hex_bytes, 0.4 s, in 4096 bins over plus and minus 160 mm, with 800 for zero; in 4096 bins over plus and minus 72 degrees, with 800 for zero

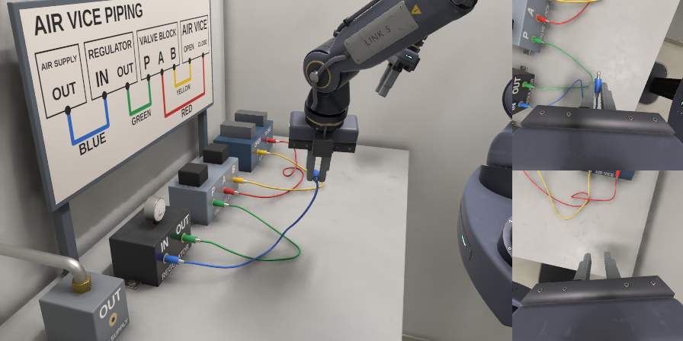R 336 296 1207, -39 92 0, 1 0 100, 24. L 112 342 767, -1 94 33, 100 4 -8, 11. Base. Camera 515, 0 40 92, 100 -1 0

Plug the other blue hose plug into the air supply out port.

800800800800800800C755784A352D9207D953EFF0800800800
